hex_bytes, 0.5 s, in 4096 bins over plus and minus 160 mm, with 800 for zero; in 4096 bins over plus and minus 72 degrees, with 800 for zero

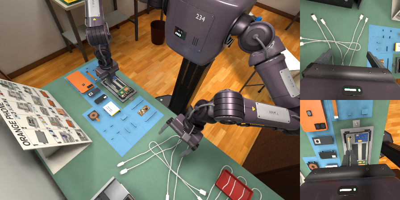R -186 663 557, -1 100 0, 68 1 73, 3. L 122 594 195, -38 91 -18, -70 -15 70, 110. Base. Camera 719, 5 83 55, 100 -6 0

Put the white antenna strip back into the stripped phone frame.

7427F38BE800800800FFF7FF8007FE800800800000800800800
